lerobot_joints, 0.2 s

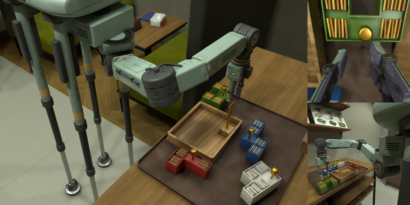R joints 31 107 -79 112 -70 93 -98, 612 208 932, 0 0 -100, -3 100 0, 36. Torso joints 618. Base. Camera 933 -673 1653, -47 59 -65, 78 62 0
{"j1.pos": 30.5, "j2.pos": 106.9, "j3.pos": -79.5, "j4.pos": 112.0, "j5.pos": -70.5, "j6.pos": 93.2, "j7.pos": -98.1, "grip.pos": 30, "t1.pos": 617.6, "forward.pos": 0.0, "left.pos": 0.0, "turn_left.pos": 0.0}

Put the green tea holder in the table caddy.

{"j1.pos": 30.3, "j2.pos": 107.1, "j3.pos": -79.3, "j4.pos": 112.7, "j5.pos": -70.2, "j6.pos": 93.0, "j7.pos": -96.8, "grip.pos": 34, "t1.pos": 617.6, "forward.pos": -0.1, "left.pos": -0.1, "turn_left.pos": 0.0}
